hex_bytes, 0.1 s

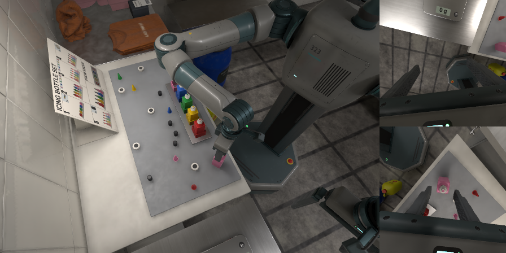R 138 737 306, 0 100 0, -55 0 -84, 60. L 344 579 39, 0 100 0, -69 0 73, 128. Base. Camera 876, 2 87 49, 100 -2 0

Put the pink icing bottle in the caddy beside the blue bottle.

8017FE8B3800800800871800800800800800800000800800800
